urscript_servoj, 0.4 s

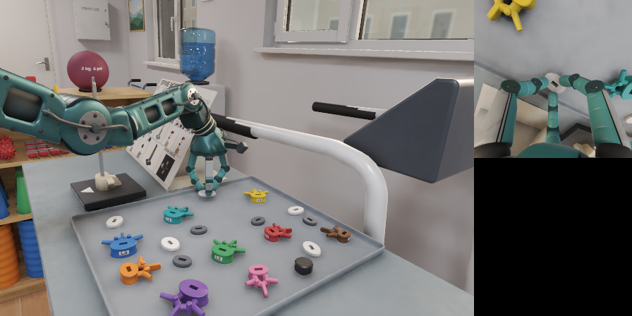R joints -24 56 45 -16 -63 -155, 667 236 893, 1 0 -100, -100 -4 -1, 23, tips 0 -17 150, 18 10 152, -18 11 151. Torso joints 639. Base. Camera 272 -439 1231, 55 77 -31, 82 -57 4
servoj([-0.4258, 0.9740, 0.7779, -0.2778, -1.1020, -2.7133])
rq_move(215)
set_thumb([0.000, -0.017, 0.150])
set_index([0.018, 0.010, 0.152])
set_middle([-0.018, 0.011, 0.151])
set_torso([0.639])
set_base([0.000, 0.000, 0.0000])

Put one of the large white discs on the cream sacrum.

servoj([-0.4258, 0.9727, 0.7681, -0.2796, -1.0918, -2.7095])
rq_move(243)
set_thumb([0.000, -0.015, 0.149])
set_index([0.010, 0.005, 0.148])
set_middle([-0.010, 0.006, 0.147])
set_base([0.000, 0.000, 0.0005])
